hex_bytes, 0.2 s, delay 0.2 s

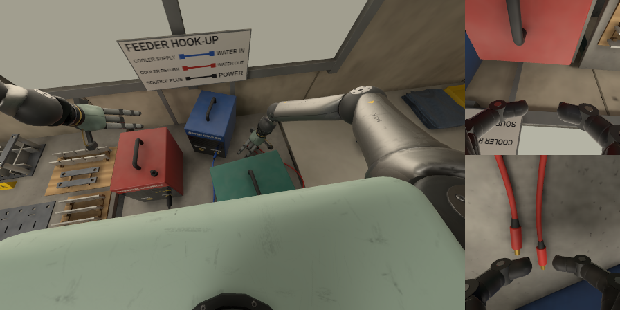R 119 799 457, -18 98 7, -66 -7 -75, 21, tips 0 -20 129, 23 102 129, 0 18 131, -23 102 129. L -439 458 353, -7 87 49, -99 0 -15, 30, tips 0 25 129, 23 -103 129, 0 -23 130, -23 -102 129. Base. Camera 846, 0 90 44, 100 0 0

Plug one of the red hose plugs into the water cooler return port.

7FC809841800800800D55800800800800800800800800800800800800800800800800800800C39800800800800800800800800800800800800800800800
